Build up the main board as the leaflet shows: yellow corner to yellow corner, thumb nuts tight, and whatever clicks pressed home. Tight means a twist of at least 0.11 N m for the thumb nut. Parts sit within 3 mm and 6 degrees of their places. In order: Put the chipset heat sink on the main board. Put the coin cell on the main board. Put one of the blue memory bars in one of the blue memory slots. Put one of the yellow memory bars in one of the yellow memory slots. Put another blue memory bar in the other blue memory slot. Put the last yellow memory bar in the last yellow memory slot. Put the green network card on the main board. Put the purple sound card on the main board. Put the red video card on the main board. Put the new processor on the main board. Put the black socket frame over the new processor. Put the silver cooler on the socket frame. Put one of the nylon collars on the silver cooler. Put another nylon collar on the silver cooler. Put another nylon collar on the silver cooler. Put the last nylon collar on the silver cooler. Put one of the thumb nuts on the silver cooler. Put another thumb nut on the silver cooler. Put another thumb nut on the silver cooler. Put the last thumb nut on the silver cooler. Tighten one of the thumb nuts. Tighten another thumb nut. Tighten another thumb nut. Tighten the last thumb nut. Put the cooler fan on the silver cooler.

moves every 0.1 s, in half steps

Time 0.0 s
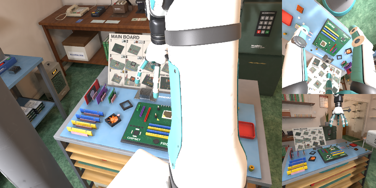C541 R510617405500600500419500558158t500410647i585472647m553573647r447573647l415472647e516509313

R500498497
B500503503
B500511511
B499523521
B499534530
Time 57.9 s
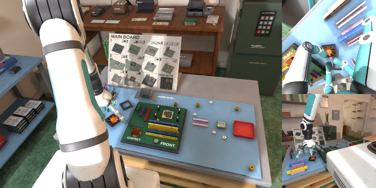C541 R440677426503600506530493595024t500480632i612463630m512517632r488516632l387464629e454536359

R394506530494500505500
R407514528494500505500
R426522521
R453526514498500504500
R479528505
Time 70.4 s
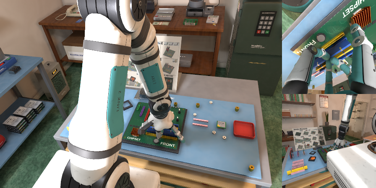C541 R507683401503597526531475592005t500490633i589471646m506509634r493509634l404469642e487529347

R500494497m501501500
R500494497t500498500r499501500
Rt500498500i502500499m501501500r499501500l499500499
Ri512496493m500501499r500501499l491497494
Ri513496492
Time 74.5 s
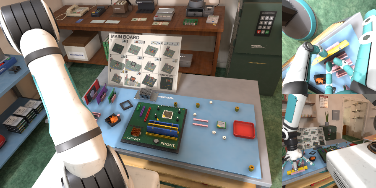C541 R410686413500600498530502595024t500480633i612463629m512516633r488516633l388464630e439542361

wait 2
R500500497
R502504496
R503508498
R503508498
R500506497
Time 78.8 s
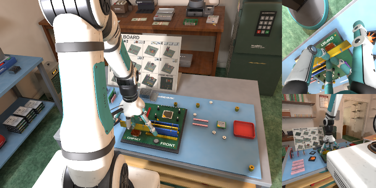C541 R481672401499600498530502595005t500490632i596469642m507509634r494509633l400468640e474526344

R618502479t500507495m494493492
R600510481
R577520486
R545528490
R518528494
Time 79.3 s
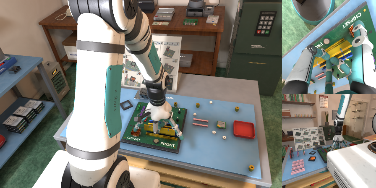C541 R505676396499600497530503595005t500490632i596469642m507509634r494509633l400468640e484528347

R505516496
R502504499
hold
hold
R502500503
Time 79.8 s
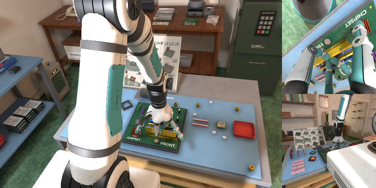C541 R505679396500600497530503595005t500490632i596469642m507509634r494509633l400468640e485530348

R505504506500498500500
R502508503
R502508499
R502506496
R502506496502500499500
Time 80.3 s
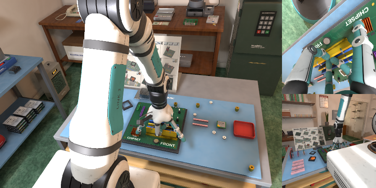C541 R506681397500600496529503596005t500490632i596469642m507509634r494509633l400468640e486531351

R499504496506500501500
R498504494511500502500
R500504493518500501500
R499504491524500500500
R500504493520500498500
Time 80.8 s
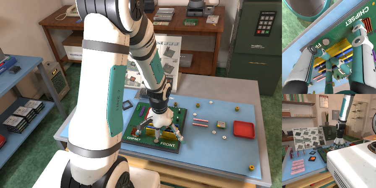C541 R506682397500600510529491595005t500490632i596469642m506509633r494509633l400468640e486529347

R501504494515502497500
R496504498516502498500
R496504498516500498500
R500504497510500497500t500506497m495493494r505491493
R500506497
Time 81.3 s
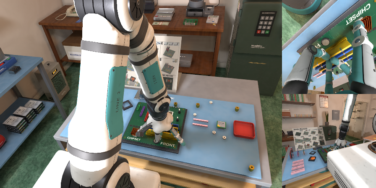C541 R506683396503597523530477593005t500490632i596469642m506509633r494509633l400468640e486528345

R502506499502500499500
hold
hold
R502508499499500506500
R503510498501500509500
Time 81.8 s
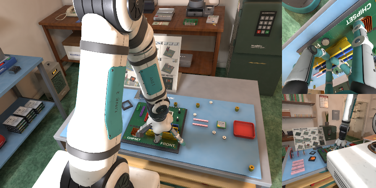C541 R506683396503597524530476592005t500490632i596469642m506509634r494509633l400468640e487528345

hold
R502510499t500508494m495493493r505492493
hold
hold
R502502499t500507495m496494495r504493495
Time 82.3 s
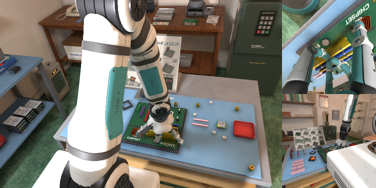C541 R506683396501597525530476592005t500490632i596469642m507509633r494509633l400468640e488529345

R502498499t500505497m497496497r503495497
R502496499t500502499m499499499r501498499
R500494497500500503500t500500499m500501500r500501500
Rt500499499
Rm500501499r499501499
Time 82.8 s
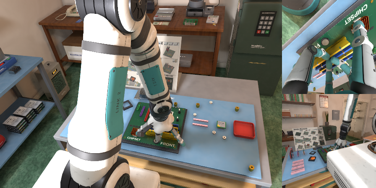C541 R506682396500597525531477592006t500490632i596469642m507509634r494509633l400468640e487528344

Rt500498500i503499498l498499498
Ri509497493l494498495
Rt500499501i513496490l490497492
Ri513496490l490497492
Ri509497493l493497494
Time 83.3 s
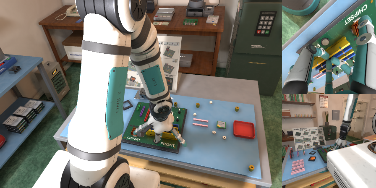C541 R506682396499597525531477592008t500488633i607465634m508510633r493510632l392465633e487528344

R500500497i505498495l496498496
hold
Ri501500499l498500498
Ri504499496
Ri504499496
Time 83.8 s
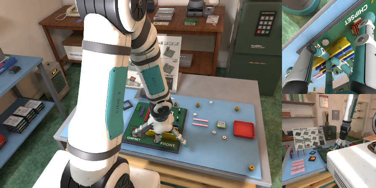C541 R506682396499597525531477592008t500488633i610464632m508510633r493510633l387464629e488528344

R499488498t500497500m502503500r498503500
R499470498t500493500i503499498m504506500r496505500
R486460515499492498500r496505500
R465460543497480500500i503499497
R443468568494468499500
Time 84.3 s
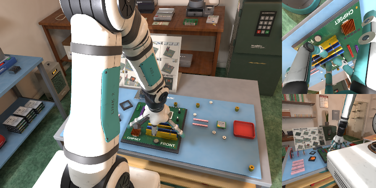C541 R500674403497597523521478595021t500481633i612463630m511515633r489515632l387464629e483525340

R430484583493456500500
R424496592492448499500
R421500595492442499500
R419498593493438497500
R421498589492436496500
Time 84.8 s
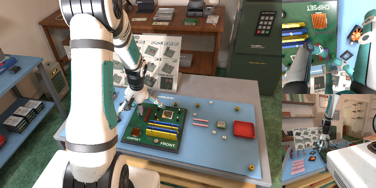C541 R479673428491599511469487594022t500481633i613463629m512516633r489515633l387464629e476532355

R424496585494436495500
R427498583494436495500
R428500585495438494500
R426500589497438492500
R423498591497440492500
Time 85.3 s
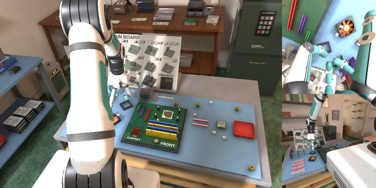C541 R458673452495600500420496560022t500481633i613463629m512516633r489515633l387464629e466545371

R423500591500446493500
R428508582501456494500
R444522563502468496500
R465530540502478499500
R484530519502488499500
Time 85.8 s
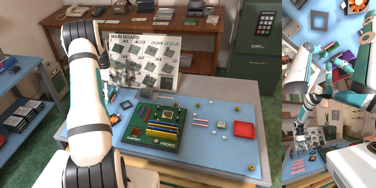C541 R443679470500600498405501530022t500481633i613463629m512516633r489515633l387464629e457563383

R496522505
R500510500503498500500
hold
hold
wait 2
R503498498
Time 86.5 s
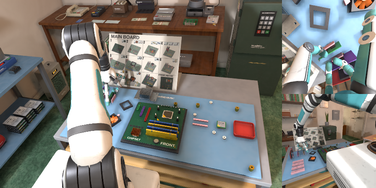C541 R443681471500600499404500529022t500481633i613463629m512516633r489515633l387464629e456566385

R505496496
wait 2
R500498497
hold
R502502496
R503508493500502500500
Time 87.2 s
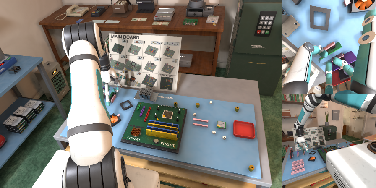C541 R443682471500600499404500529022t500481633i613463629m512516633r489515633l387464629e456565384

R504512492
R504512495
R502510496
R500506497
R500502497
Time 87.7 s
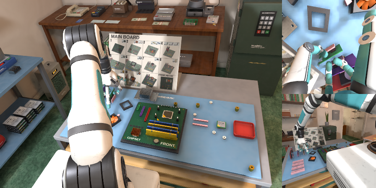C541 R443685470500600499405501530022t500481633i613463629m512516633r489515633l387464629e456567385

hold
Rt500502500m499499500r501499500
Rt500501500r501500500
Rt500503498i498501501m498498498r502498498l502500502
Rt500501500i500501500m499499500r501499500l500499500
Rt500501500i501500500m499499500
Rt500503499i499500501m498497499r501498499l501501501
Rt500501500i500499500m500499500r500500501l500501500
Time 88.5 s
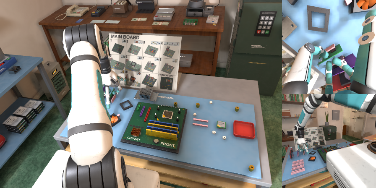C541 R443685470500600499405501530017t500484632i614464629m510514632r490514632l387463629e456567385

Rt500501499m499499499r501499499
Rt500503498i500500499m498498498r502497498l503501502
Rt500502501i502499498m499498501r501498501l499499499
Rt500503501m498497501r502497501
Rt500503502r502497502
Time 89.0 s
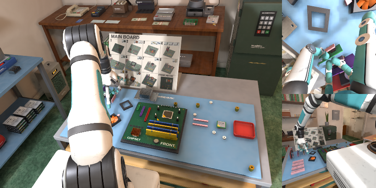C541 R443685470500600499405501530010t500488632i611464631m508511633r492511633l387463629e456567385

Rt500504500m497496500r503496500
Rt500501500m497496500r503496500
Rt500502498i501500499m499498498r501498498l501500501
Rt500505496i499501501m497497496r503496496l503501503
Rt500508493i495502504m496495493r504495493l506502505
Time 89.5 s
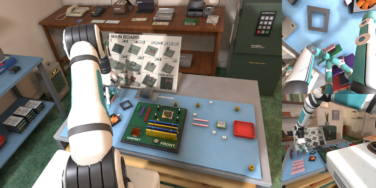C541 R443685470500600499405501530007t500489632i610464632m507510633r493509633l388463630e456567385

Rt500508494i493503506r505494494l507502506
Ri493502505m495493495r505493494l506502505
Ri496501503l506502505
Rl506502505
Ri501500500m496493494l506502504
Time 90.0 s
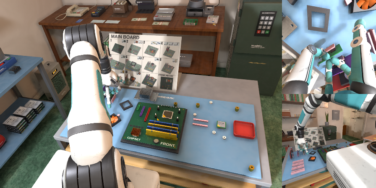C541 R443685470500600499405500530006t500489632i599468641m507509633r493509633l397466638e456567385

Rl505502504
hold
R500486497i499500500l503501502
R502470496i498501501l500501500
R510450490i497501502l499500499
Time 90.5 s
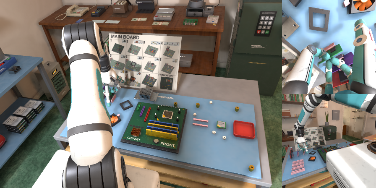C541 R443681470500600499405501530006t500489632i598468641m507509633r493509633l402468641e456565384

R523440484i496501503l500500499
R547450463i496501502l502500501
R574470441i499500500l504501502
R590480430i502499499l506502503
R593480430i499500500l504501502
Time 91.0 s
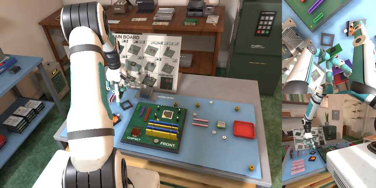C541 R461671456500600500405500530006t500489632i597468642m507509633r493509633l406470643e464550375

R588482434l504501502
R580488440i499501500l504501502
R568502451i498501501
R553514464i497501501
R532522479
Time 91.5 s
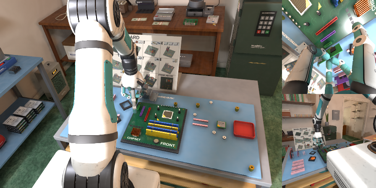C541 R479672444500600500405500530006t500489632i592470644m507509633r493509633l410471645e472542367

R514524492i497501501
R503514498
R502502499
R500498497
hold
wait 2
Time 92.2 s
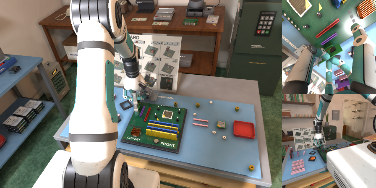C541 R480675443500600499405501530006t500489632i590471645m507509633r493509633l411471645e473543369

R500500500498500501500
R500502503
R501504502
R502504499
R503506498
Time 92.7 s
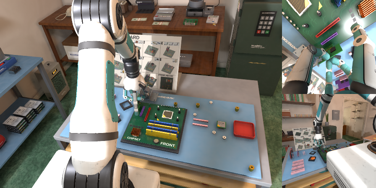C541 R479676444500600498405500530006t500489632i590471645m507509633r493509633l411471645e473544370

R503506498
R503506498501500502500
R502506496501500504500
R504508495502500506500
R505506496
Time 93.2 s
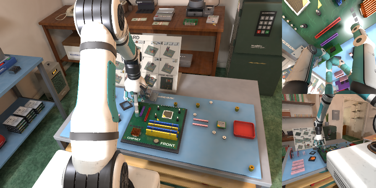C541 R480679444497600499405498530006t500489632i590471645m507509633r493509633l411471645e474545371

R503506498502500503500
R500506497
R502506496
hold
hold
R500502497t500504497m498496497r502496497
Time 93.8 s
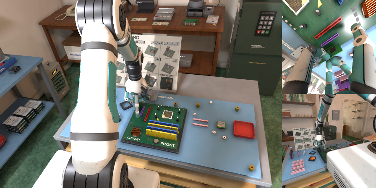C541 R480679444496600500405496530006t500489632i590471645m507510632r494510633l411471645e475545371

R500498497t500500501m500499500r500499500
Rt500499500m500501500r500501500
Rm501501500r499501500
Rt500499500m501501500r499501500
Rt500498500m501502500r499501500
Rt500497500m501502500r499502500
Rt500497500
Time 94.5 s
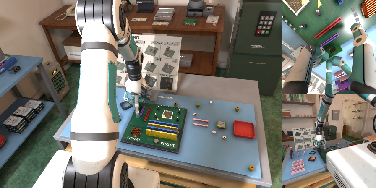C541 R480679444496600500405496530011t500487632i590471645m508512633r492511633l411471645e475545371

R502486499t500497500i505498497m501502500r498503500l495498497
R502468499t500495501i512496493m503504500r497504500l487496492
R481458509i513496492l482494489
R447462529499500498500t500497500i516495490l485495490
R418476550i512496491m501501500l489497491
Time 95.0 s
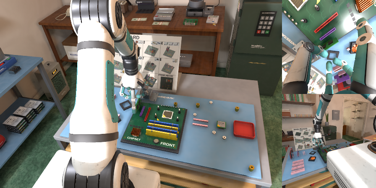C541 R475672447496600500405497530022t500481633i603466637m511515633r489515633l394465635e472543369

R401492562499498498500i508497493
R394502565i504499497l497499498
R390504560500500497500r500500499l498499498
R391504557l496499497
R394506558502500499500l496499496
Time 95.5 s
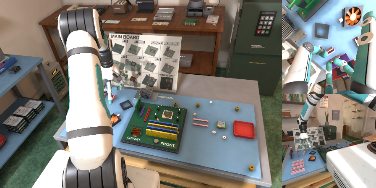C541 R446672465499600499404500529022t500481632i611464630m511516633r489516633l391464632e458556379

R407512553
R428520540502500499500l498499498
R456526525l496499496
R480528510l496499496
R496522501
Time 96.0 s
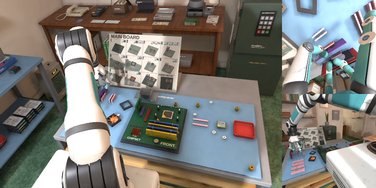C541 R429678475501600499404501529022t500481632i612464630m511516633r489516632l389464631e450571386

Rl497499497
R500500497l498499498
hold
Rl497499497
R502500499
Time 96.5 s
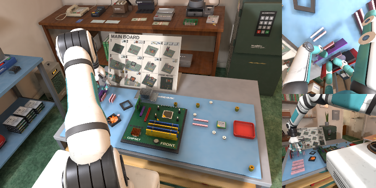C541 R428680475500600499404500529022t500481632i612464629m511516633r489516632l389464631e449571386

R503504498
R503508498l498499498
R503510498
R503508498
R502504496
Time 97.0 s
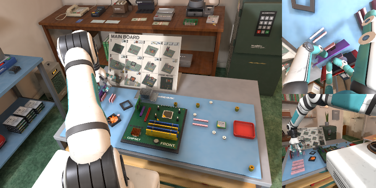C541 R429683475500600499404500529022t500481632i612464629m511516633r489516632l387463629e449573387

R502502496
hold
Rt500501500m499498500r500499500
Rt500502500m499499500
Rt500502499i499500501m499498499r501498499l501500501
Rt500501500i501500500m499499500r500499500
hold
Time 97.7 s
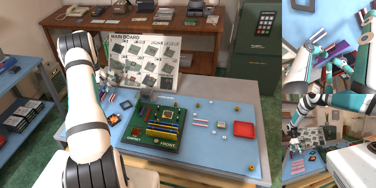C541 R429683475500600499404500529019t500482632i613463629m510514632r489514632l387463629e449573387

Rt500503499i498500501m498497499r501498499l501501501
Rt500501501i500499500m499499500r501500501l500500499
Rt500501500i501499499m500499499r501500500l500500499
Rt500503498i501500499m498497498r502498498l502501502
Rt500499500i502500498m500500501r499500500l499500499
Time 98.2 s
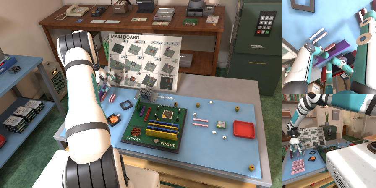C541 R429683475500600499404500529014t500485631i611464631m508512631r491513631l388464630e449573387

Rt500502499i500500499m499499499r501498499l501500501
Rt500499502i502499498m500500502r500500502l498499499
Rt500504501m498497501r502497501
Rr502497501
Rt500505500m497496500r503496500
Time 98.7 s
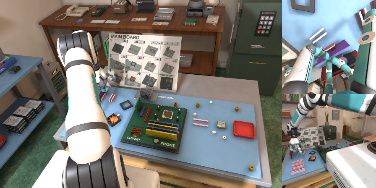C541 R429683475500600499404500529009t500488632i613463629m507510633r492511633l387463629e449573387

Rt500505500m497496500r503496500
Rt500499500m500499499r503496500
Rt500501499m499498498r501499499
Rt500504497i498501502m497496496r502497497l502501502
Rt500508495i495502505m495494495r504496495l506502505
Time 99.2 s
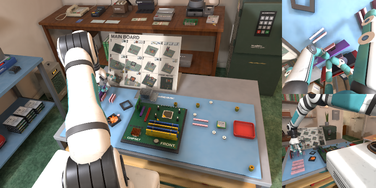C541 R429683475500600499404500529007t500489633i612463630m507509633r493509633l388463629e449573387

Rt500509493i494502505m494492493r505494493
R503496498i494502505r505493493l506502505
R503482498t500508494i494502505l506502505
R504462495i494502505l506502505
R509432491i494502505l506502504
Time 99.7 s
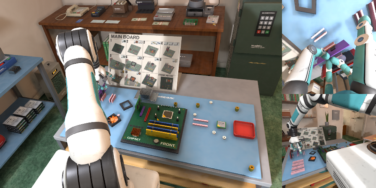C541 R429678474500600499404500529006t500489633i603466637m506509634r493509633l397466637e450570386

R517410485i494502504l506502504
R542404472i497501502l506502504
R570414457l507502504
R589436443i497501502l507502504
R598458434l507502504
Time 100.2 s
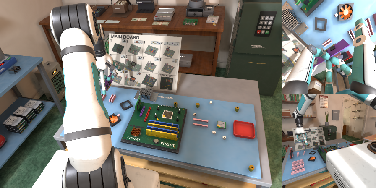C541 R446657464500600500404500529006t500489633i598468641m506509634r493509633l406469643e457550375

R603474430
R603484428
R606496428
R607508430
R600528437
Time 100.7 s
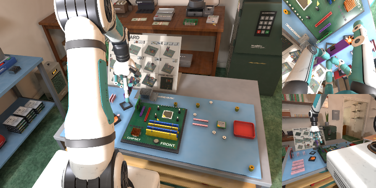C541 R474656445500600500404500529006t500489633i596469642m506509634r493509633l410470645e469536361

R586546445
R559558459
R534560475
R515550489
R508534497
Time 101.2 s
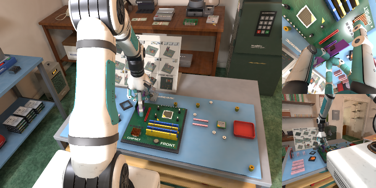C541 R485671438500600499404500529006t500489633i596469642m506509634r493509633l410470645e476538363

R503516498m495491492l501501500
hold
hold
hold
R496498498496500501500
